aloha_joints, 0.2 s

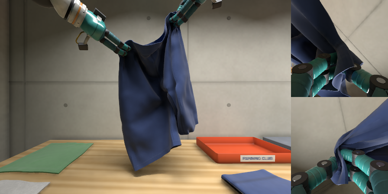R joints 115 69 -66 88 -91 45 47, 618 -115 609, 80 53 -29, -43 18 -88, 0, tips 0 -8 146, 12 9 148, -12 5 147. L joints 129 72 -106 103 91 -10 -107, 600 74 487, 70 -66 -28, 61 36 71, 0, tips 0 7 146, 12 -4 148, -12 -5 147. Torso joints 483. Base. Head 0 0. Camera 198 -1 311, 100 0 0, 0 -100 0
[2.249, 1.260, -1.856, 1.790, 1.592, -0.177, -1.867, 0.00, 0.000, 0.007, 0.146, 0.012, -0.004, 0.148, -0.012, -0.005, 0.147, 2.004, 1.200, -1.154, 1.533, -1.581, 0.783, 0.815, 0.00, 0.000, -0.008, 0.146, 0.012, 0.009, 0.148, -0.012, 0.005, 0.147, 0.483, 0.000, 0.000, 0.000, 0.000, 0.001]

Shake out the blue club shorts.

[2.144, 1.263, -1.688, 1.721, 1.780, -0.319, -2.221, 0.00, 0.000, -0.025, 0.124, 0.012, 0.023, 0.131, -0.012, 0.020, 0.132, 1.949, 1.199, -1.125, 1.493, -1.470, 0.772, 0.588, 0.00, 0.000, 0.024, 0.124, 0.012, -0.018, 0.133, -0.012, -0.022, 0.132, 0.486, 0.000, 0.000, 0.000, 0.000, 0.004]
